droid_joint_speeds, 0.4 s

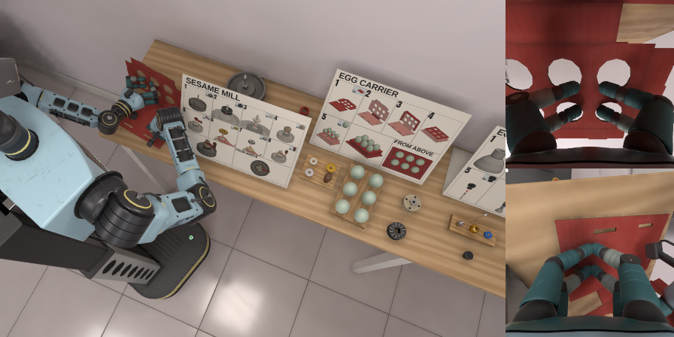R joints 26 11 -66 84 44 -66 -41, 349 90 15, -5 42 -90, -12 90 43, 0, tips 19 -1 129, 19 8 131, -19 7 130, -19 -2 128. L joints 7 45 -68 103 -62 -67 22, 455 211 91, 97 13 -21, -13 99 0, 21, tips 19 18 110, 19 -19 110, -19 -18 110, -19 17 109. Torso joints 861. Base. Camera 116 -529 1235, 26 20 -95, 62 -78 0

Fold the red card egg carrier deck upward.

[0.00, 0.00, 0.00, 0.00, 0.00, 0.00, 0.00, 1.00, 0.000, 0.000, 0.000, 0.000, 0.000, 0.000, 0.000, 0.000, 0.000, 0.000, 0.000, 0.000, -0.05, -0.10, -0.09, -0.24, -0.49, -0.21, 0.31, 0.94, 0.000, 0.000, 0.000, 0.000, 0.000, 0.000, 0.000, 0.000, 0.000, 0.000, 0.000, 0.000, 0.000, 0.000, 0.000, 0.000]
